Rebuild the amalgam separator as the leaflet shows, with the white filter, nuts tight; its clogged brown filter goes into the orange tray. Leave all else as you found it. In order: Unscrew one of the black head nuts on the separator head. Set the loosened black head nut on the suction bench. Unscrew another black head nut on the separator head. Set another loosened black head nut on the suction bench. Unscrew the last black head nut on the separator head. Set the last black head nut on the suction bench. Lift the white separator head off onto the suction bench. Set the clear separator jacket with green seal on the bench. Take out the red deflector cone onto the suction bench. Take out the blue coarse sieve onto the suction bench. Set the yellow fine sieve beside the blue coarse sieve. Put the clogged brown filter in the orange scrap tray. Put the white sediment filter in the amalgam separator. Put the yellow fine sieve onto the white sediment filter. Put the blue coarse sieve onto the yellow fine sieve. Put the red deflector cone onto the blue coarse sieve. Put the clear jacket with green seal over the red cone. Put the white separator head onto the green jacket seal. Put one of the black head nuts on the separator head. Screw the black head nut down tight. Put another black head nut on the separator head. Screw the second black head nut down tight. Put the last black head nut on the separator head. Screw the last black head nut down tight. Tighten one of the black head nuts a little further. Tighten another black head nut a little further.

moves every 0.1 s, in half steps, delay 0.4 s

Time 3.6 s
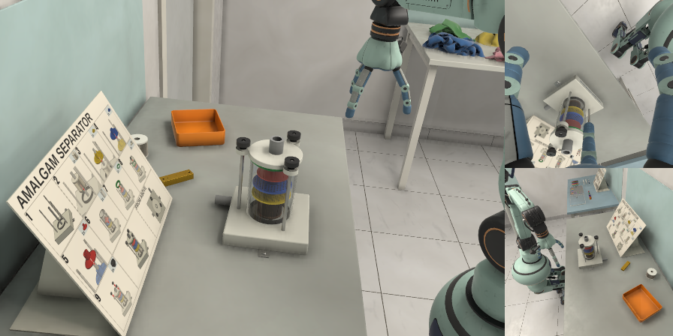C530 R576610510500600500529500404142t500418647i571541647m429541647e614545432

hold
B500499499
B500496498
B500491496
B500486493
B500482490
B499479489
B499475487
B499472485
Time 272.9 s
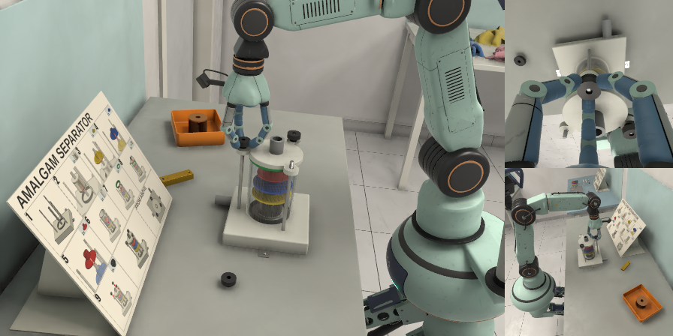C530 R505622478500600500576500564022t500482646i516509646m482510646e591548490

R500500500500398500500t500493500i506504500m495504500
R500500500500390500500t500493500m494505500
R500500500500390500500t500495500m498502500
R500500500500392500500t500499500
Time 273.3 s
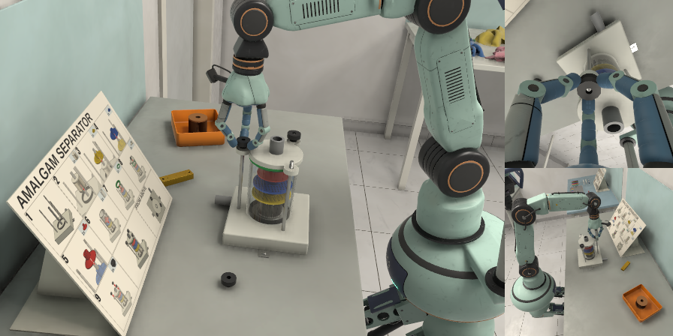C530 R505622478500600500589500545026t500479647i518510646m480510647e591548490

R500500500500390500500i501501501
R500500500500392500500
R500500500500392500500
R500500500500390500500
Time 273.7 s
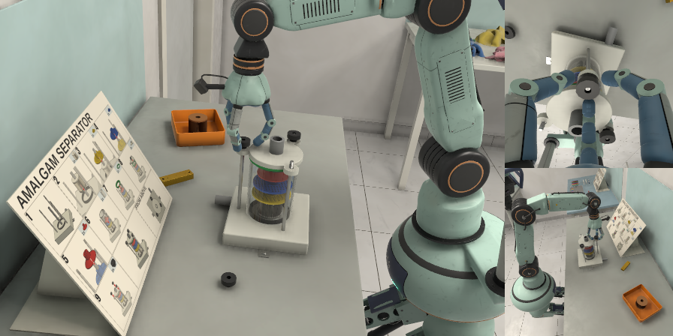C530 R505622478500600500530500595040t500472647i523513646m475514647e591548490

R500500500500392500500
R500500500500390500500
R500500500500390500500
R500500500498390499500
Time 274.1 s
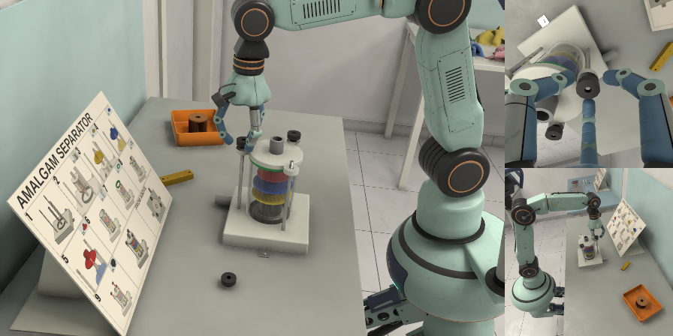C530 R505622478500600500449500586040t500472647i524514647m476514647e591548490

R500500500500390500500
R500500500500390500500
R500500500500392500500
R499500502500392500500
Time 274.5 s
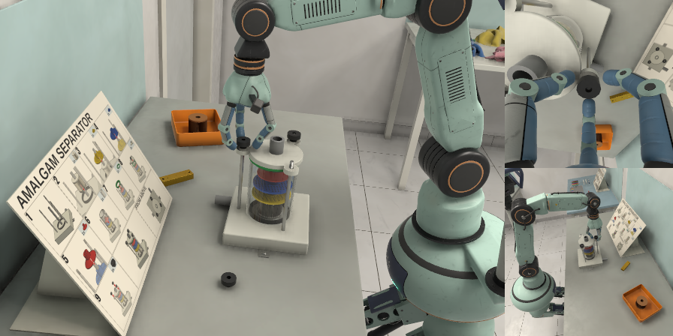C530 R505622478500600500402500520040t500472647i524514647m476514647e591548490

R500500500500390500500
R500500500500390500500
R500500500502390501500
R500500500502392501500
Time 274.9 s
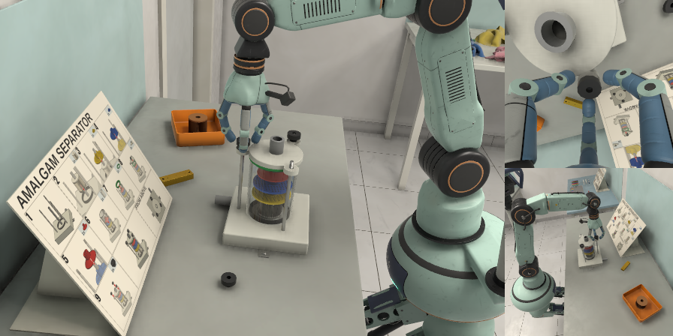C530 R505622478500600500419500441040t500472647i524514647m476514647e591548490

R501500498500392500500
R500500500500390500500
R500500500500390500500
R500500500500390500500
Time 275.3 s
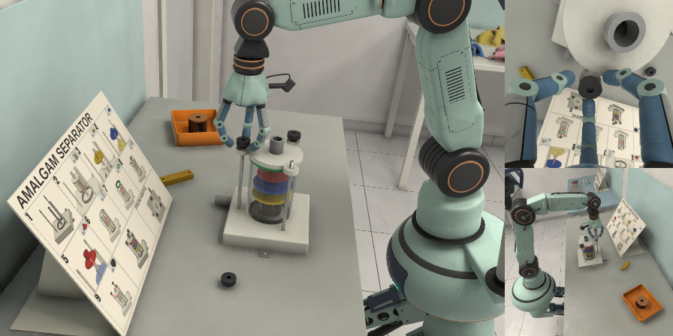C530 R505622478500600500490500401040t500472647i524514647m476514647e591548490

R500500500500390500500
R500500500502392501500t500503500i497498500m502499500
R500500500502424501500t500505500i495497500m504498500
R500500500500468500500t500505500
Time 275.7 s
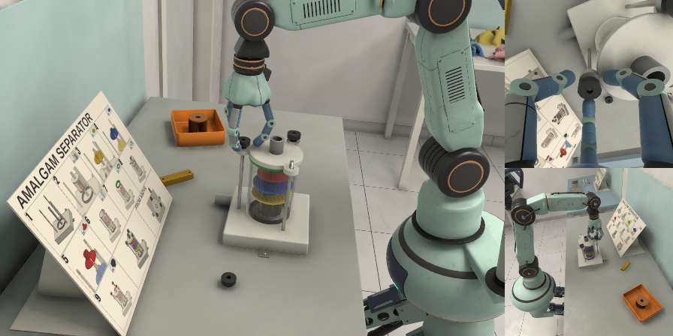C530 R505622478500600500566500425040t500472647i524514647m476514647e591548490

Rt500505500i495497500m504498500
Rt500505500i495497500m504497500
Rt500505500i495497500m504497500
Rt500501500i495497500m500500499
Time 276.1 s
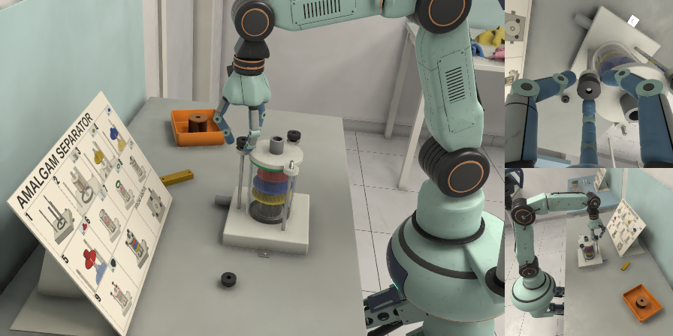C530 R505622478500600500599500489036t500475647i522513647m477513647e591548490

R500500500500502500500t500505498i493496497m506496497
R500500500500534500500t500511495i486492492m514492493
R500500500500578500500t500513494i485491491m516491493
R500500500500602500500i485492491m515491493
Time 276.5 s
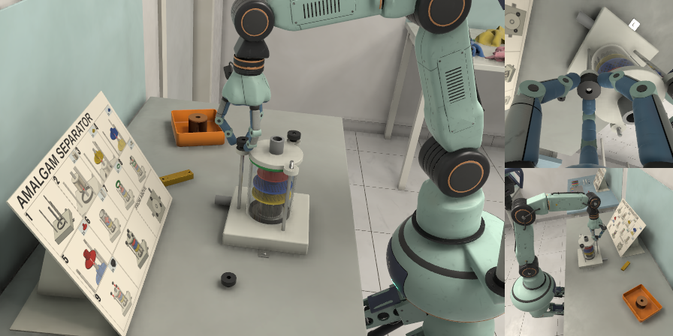C530 R505622478500600500600500493026t500480647i518510647m480511647e591548490

R500500500500608500500t500513494i482491490m516491492
R500500500500610500500t500515493i480490488m518489490
R500500500500612500500t500516492i479489487m519489489
R500500500500610500500
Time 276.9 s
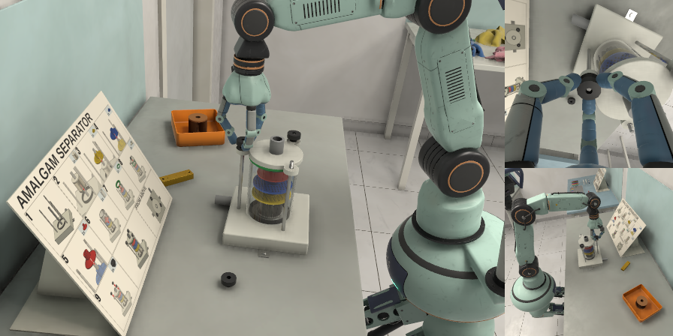C530 R505622478500600500594500465024t500481647i517509647m482511646e591548490

R500500500500608500500
R500500500500610500500
R498500499500610500500
R497500500500610500500
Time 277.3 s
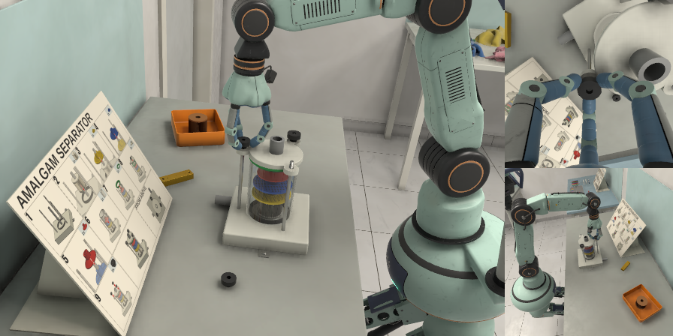C530 R505622478500600500537500407023t500481646i517509647m482510646e591548490

R499500502500610500500
R499500502500610500500m517489490
R497500500500610500500
R497500500499610502500
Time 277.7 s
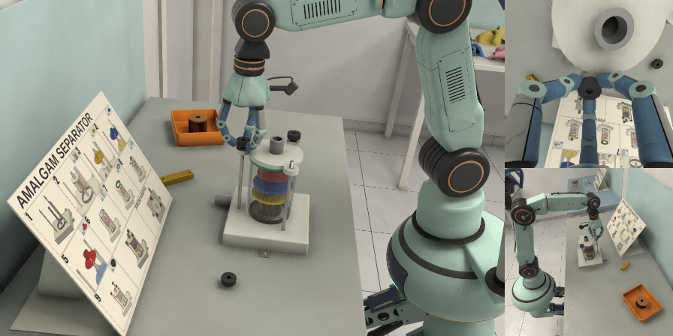C530 R506622478500600500456500410023t500481646i517509647m483510646e591548490

R499500502499610502500
R499500502500610500500
R499500502500610500500
R499500502500610500500
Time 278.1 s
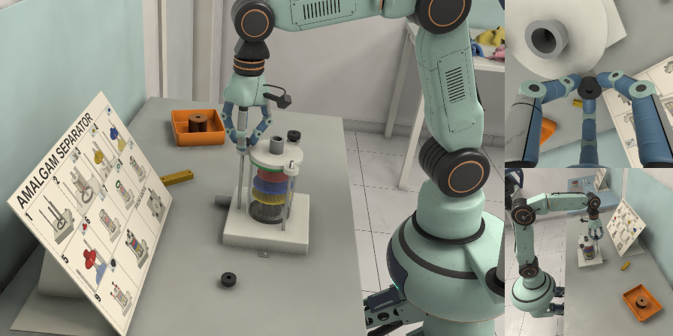C530 R506622478500600500404500473023t500481646i517509647m483510646e591548490

R497498503500608500500
R497498503500610500500i478490487
R499500502500610500500
R499500502502610501500
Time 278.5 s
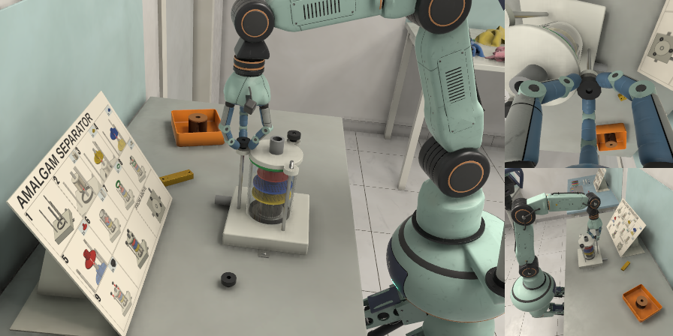C530 R506622478500600500415500553023t500481646i517509646m483510646e591548490

R500500503502610501500
R500500503500608500500
R500500503500610500500
R500500503500610500500
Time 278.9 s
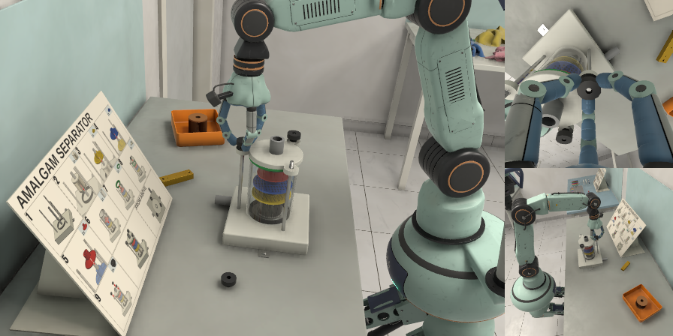C530 R505622478500600499483501598023t500481646i517509646m482509646e591548490

R500500503500608500500
R500500503500576500500
R500500503501532498500
Ri480489488m519491490
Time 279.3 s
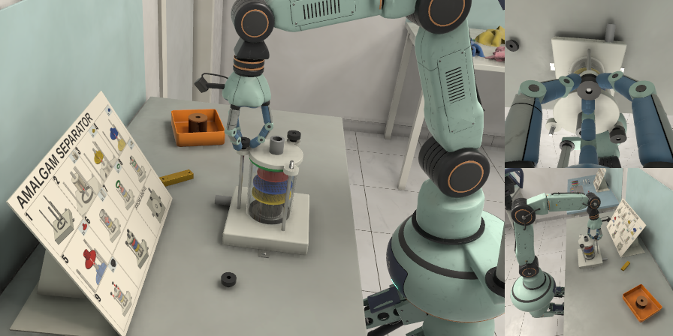C530 R505622478500600500562500579023t500481646i516509646m482509646e591548490

R502500501500500500500
hold
Rt500514493i481490490m517492492
Rt500507497i491495496m508496497
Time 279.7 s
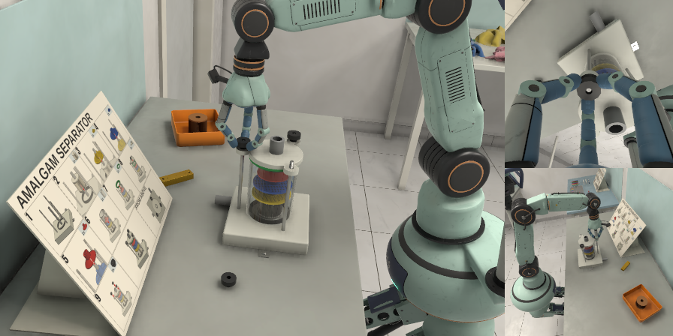C530 R505622478500600500594500535023t500481646i516509646m482509646e591548490

Rt500499500i501500500m499500500
Rt500497500i502501500m498501500
R500498500t500496500i504503500m496502500
R498474499500496500500t500491500i509506500m492506500
R500442494500490500500t500496500i503502500m497503500
R500442476500460500500t500493500i507504500m495504500
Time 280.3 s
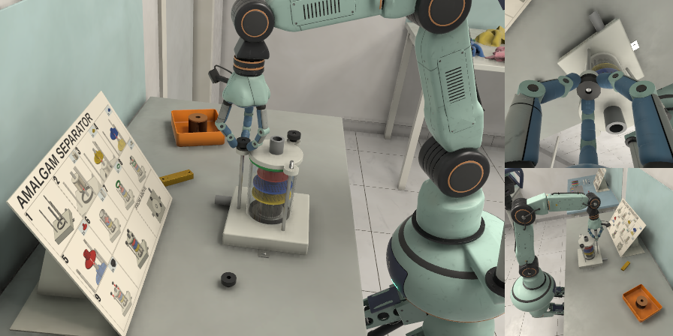C530 R505622478500600500594500534026t500479647i517509647m481510646e591548490

R498466451500422500500t500498500i503502500m499501500
R495488438501400498500t500496500i504503500m497502500
R495498435500394500500
R497502436498396499500t500497500i502501500m498502500
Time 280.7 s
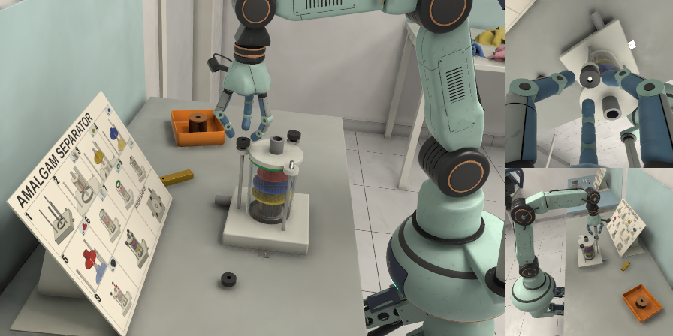C530 R505614477500600500591500541039t500472647i523513647m475514646e591548490

R497504436498396499500i502501500
R495508438500398500500m499501500
R497514436499394502500t500499500
R497528436497396500500
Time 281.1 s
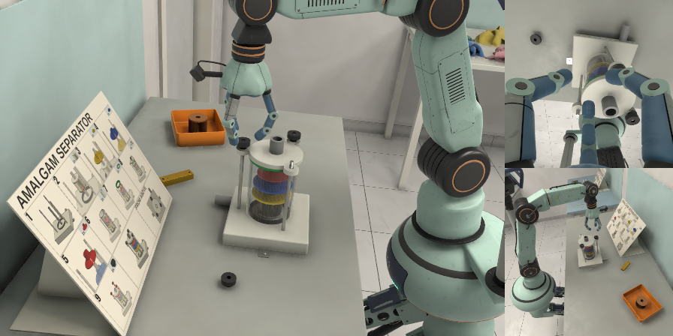C530 R504611463500600500538500592047t500469647i527516647m473515646e589549487

R497540436498396499500
R494558439500400500500
R494572442500404500500
R499586449498414499500
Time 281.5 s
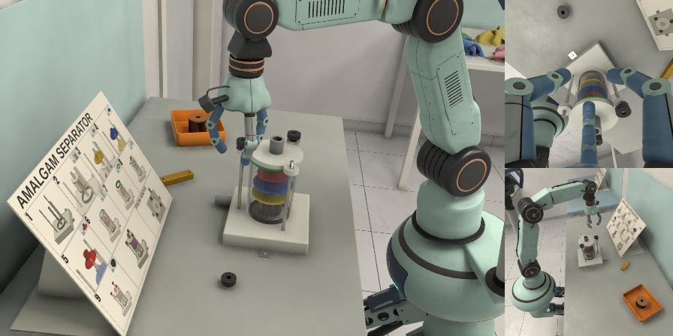C530 R504614449500600500461500592050t500467647i529517647m472517646e585551483

R501594456497428500500
R498598462499436502500
R498598462499438502500
R498592469500444500500
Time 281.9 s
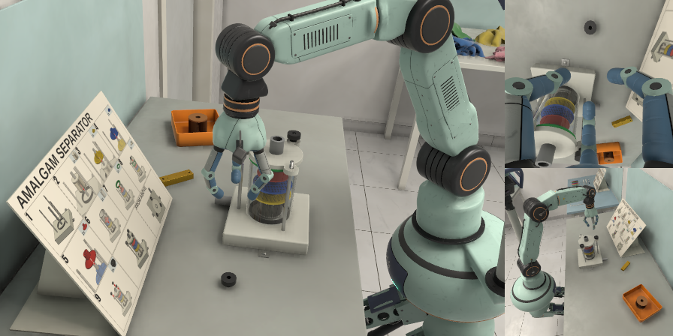C530 R503628436500600501409500541051t500467647i529517647m471517646e580555477

R498580477500452500500
R499550489497468500500
R500520497
R500502500500498500500
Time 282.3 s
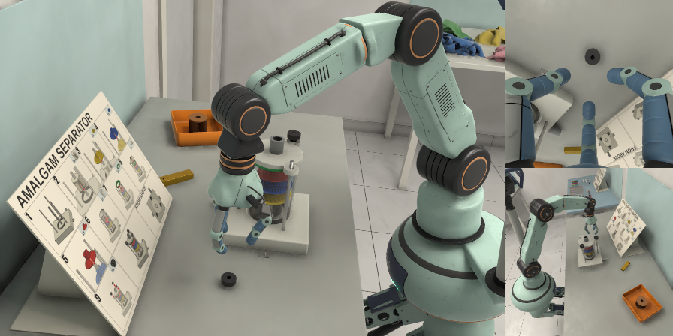C530 R503649428500600500400500492051t500467647i529517647m471517646e574560472

hold
R500500500
R499522502
R497552503t500502500i498499500m501499500
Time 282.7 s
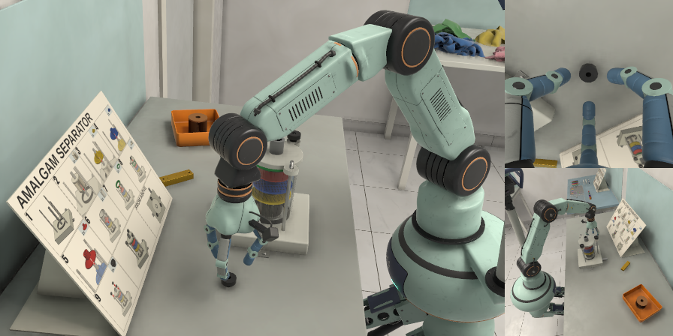C530 R502658426500600500404500473051t500467647i529517647m471517646e570563469

R497556503t500503499i496498499m503498499
R500542503t500501500i499499500m501500500
R500522503t500504499i496497499m504498499
R499508502t500500501i500500501m500500501
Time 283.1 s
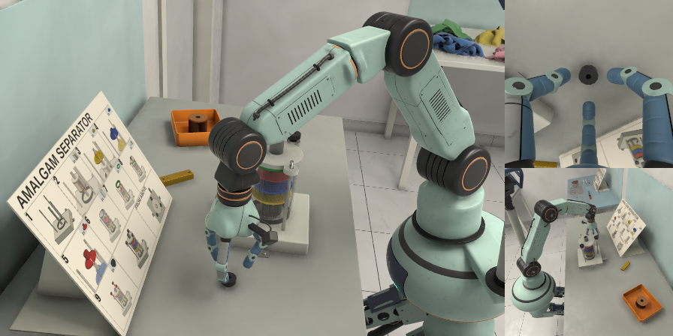C530 R502662426500600500404500473051t500467647i529517647m471517646e570564468

Rt500504499i495497499m504497499
Rt500500501i500500501m499500501
Rt500505500i496498500m503498500
Ri497498501m503499501
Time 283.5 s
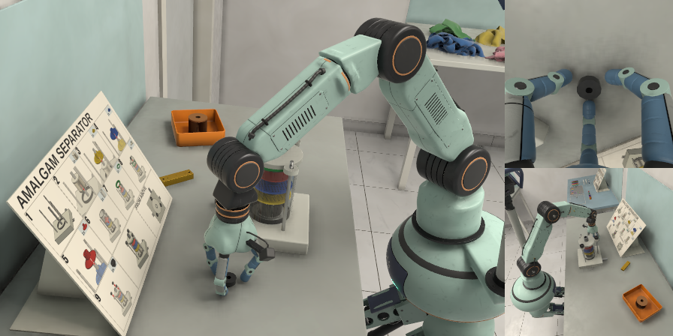C530 R502670426500600500404500473044t500470646i526515646m474515646e567566467

Rt500505500i496497500m504498500
Rt500505500i495497500m504498500
Rt500505500i495497500m504497500
Rt500505500i495497500m504498500
Rt500505500i495497500m504498500
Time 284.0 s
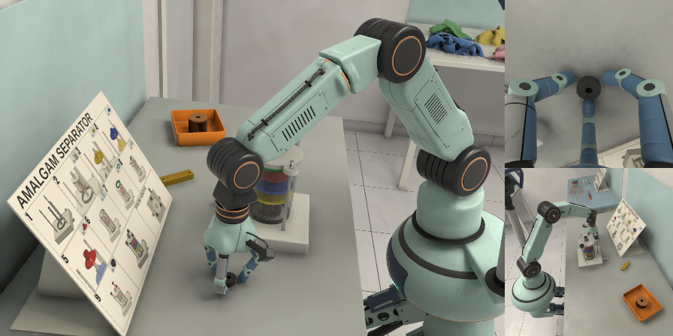C530 R502670426500600500404500473038t500474647i523513647m476514646e567566467

Rt500499500i500500499m504498500
Rt500502500i497498499m501499500
Rt500508497i489493495m508495496
Rt500514494i483490491m514492492
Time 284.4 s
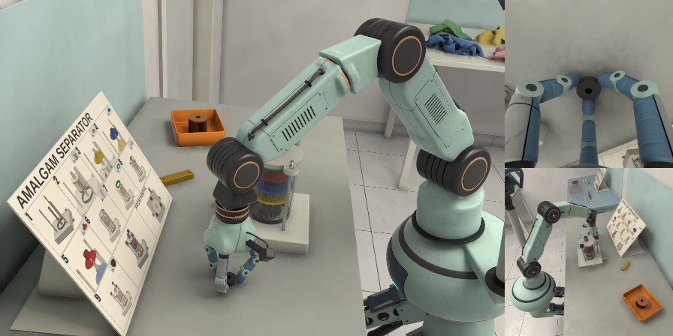C530 R502670426500600500404500473027t500479647i518511647m480511647e567566467

hold
hold
R502474501500496500500i486490492
R503440503500488500500i486489492
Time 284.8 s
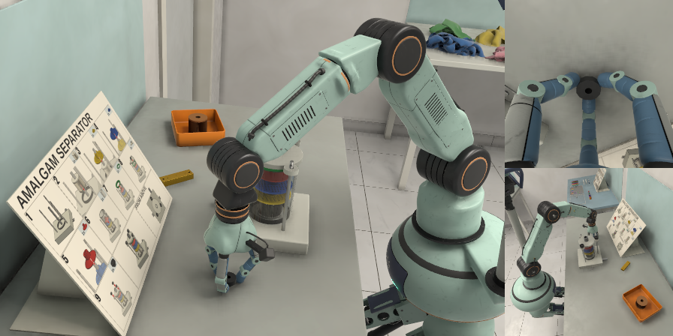C530 R502670426500600500404500473025t500479647i517510647m482510647e567566467

R508416509500470500500
R514406515500448500500
R516402519500436500500t500514494i484489491m514492493
R514400520500432500500t500516492i482487489m516490491
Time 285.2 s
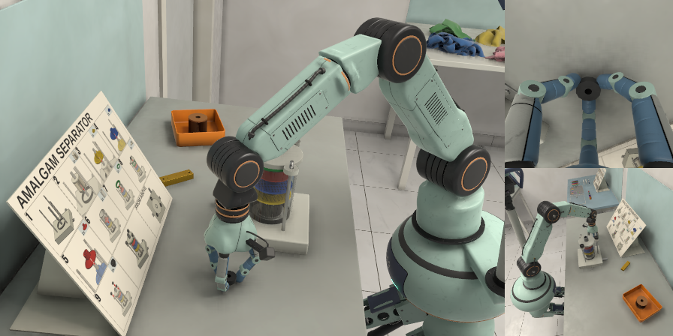C530 R502668426500600500404500472023t500480647i516510647m483510646e568566468

R517404523501430498500t500517492i481486488m518489490
R522406527501426498500
R526412531500420500500
R531420534501410498500
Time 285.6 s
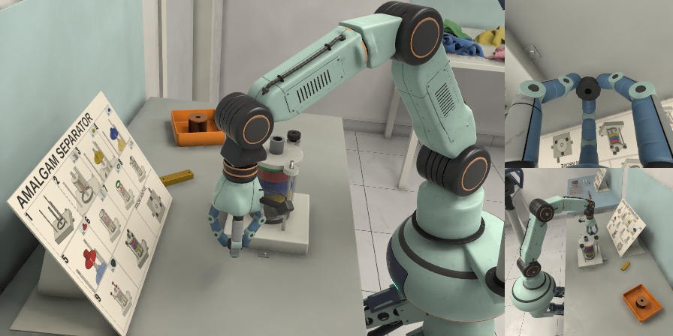C530 R504648429500600500419500441023t500480647i516510647m483510646e575558473

R533434539501402498500
R533446541501400498500
R531458540501404498500
R530468536500408500500
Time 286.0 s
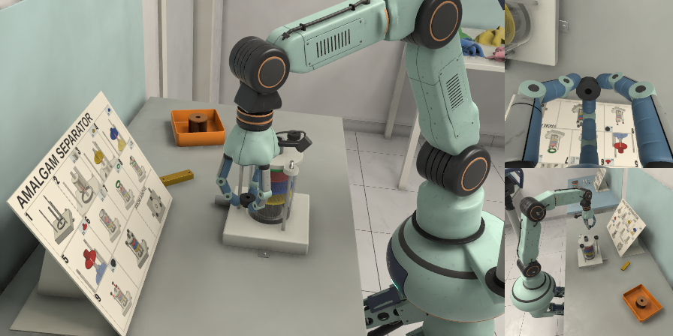C530 R509627435499600499464499407022t500480647i516510647m484510646e584552479

R524480531500424500500
R519490524503442500500
R520496525503438500500
R527496533500420500500
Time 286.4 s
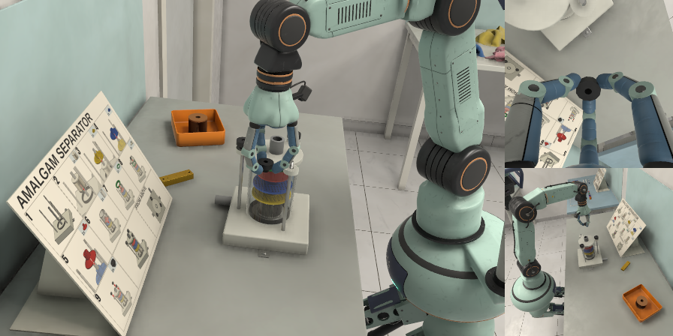C530 R516614444500600500537500407022t500480647i516510647m484510646e593548485

R533498539500408500500
R533502541500402500500i481485488
R527518533501416498500
R519538524501438498500
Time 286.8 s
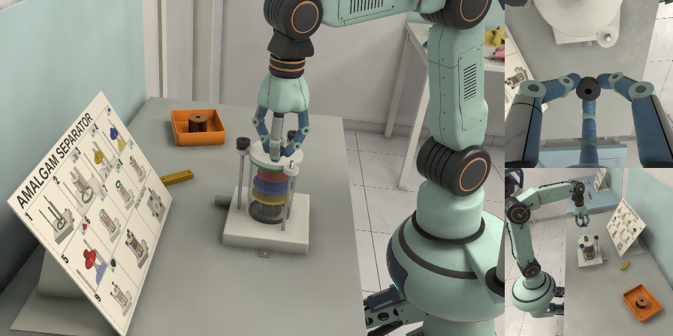C530 R521611450500600500579500439022t500480647i516510647m484510646e600545488

R511534512500466500500
hold
R502502501500498500500t500514493i485487491m513490493
Rt500513494i487488492m511491494
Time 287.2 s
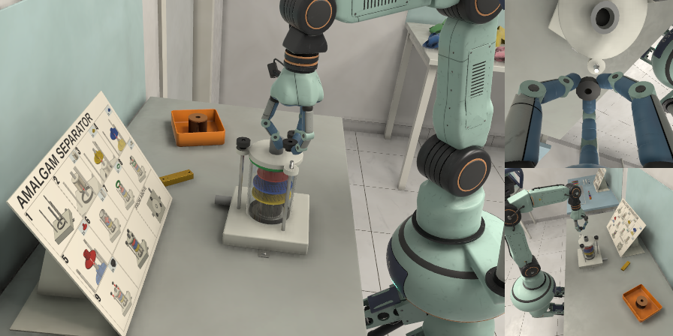C530 R528613459500600500600500503022t500480647i516510647m484510646e608543492

hold
R500502500m511492494
R502508501
R502510501
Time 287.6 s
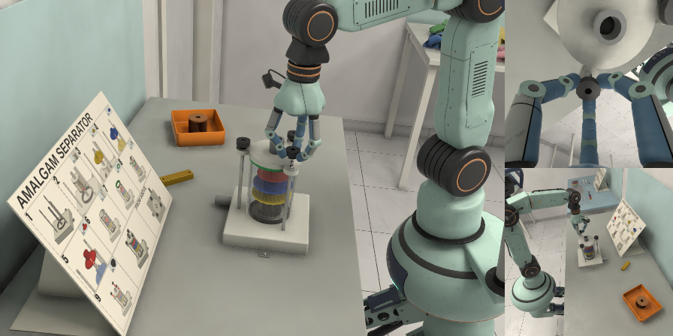C530 R530617460500600500598500518023t500480647i516509647m484510646e609543493

R500510500
R500510500
R501512498
R501510498
R500510500
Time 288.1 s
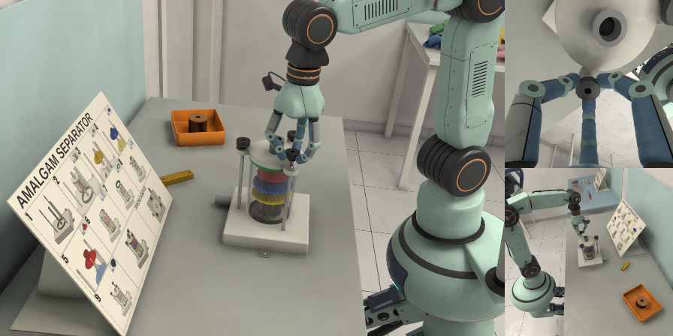C530 R530618460500600500598500518023t500480647i517509647m483510646e609543493

R500508500
R500504500
Rt500515493i485487491m513490493
Rt500517492i484486490m515489491
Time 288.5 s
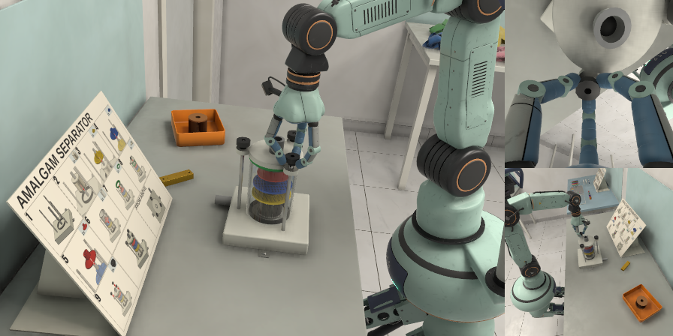C530 R530621460500600500598500518023t500480647i517509647m483510646e609543493

Rt500518491i482485488m517488490
R500502500500520500500
R500502500500564500500
R500502500500598500500m516487490
R500502500500610500500
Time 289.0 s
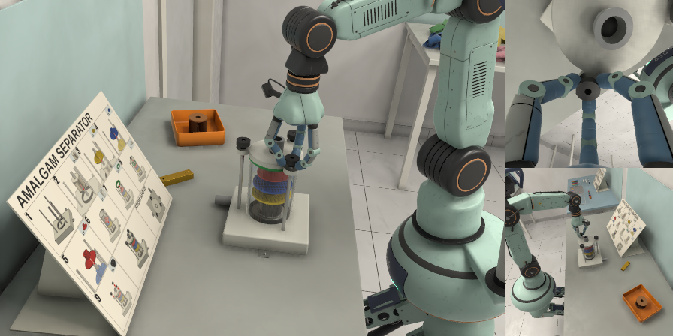C530 R530622460500600500598500518023t500480647i516509647m483510646e609543493

R499502502500610500500
R499502502500612500500
R499502502501612498500
R500502503498610499500
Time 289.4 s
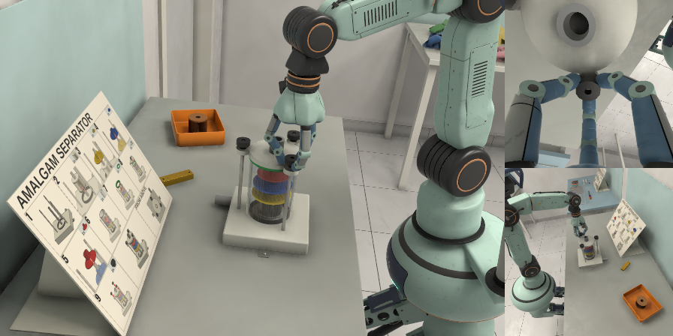C530 R530622460500600500594500467022t500480646i516509646m484510646e609543493

R500502503500610500500
R500502503500612500500
R500502503500612500500
R503502503500612500500
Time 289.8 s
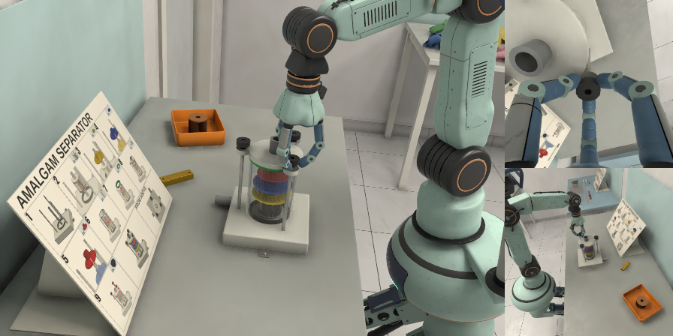C530 R530622460500600500539500408022t500480646i516509646m484510646e609543493

R503502503498612499500
R503502503498612499500
R502502501500610500500
R502502501501610498500
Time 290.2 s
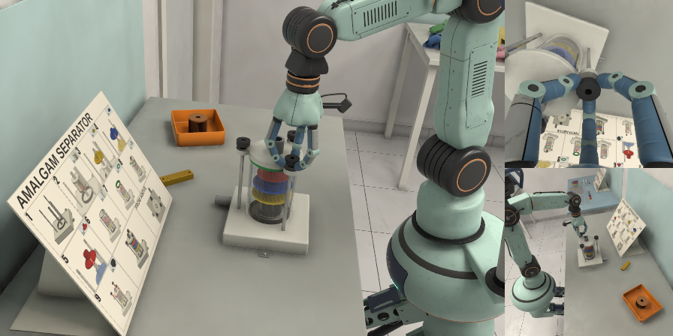C530 R530622460499600500457500410022t500480646i516509646m483510646e609543493

R502502501500610500500
R503502500500610500500
R503502500500612500500
R503504500500612500500
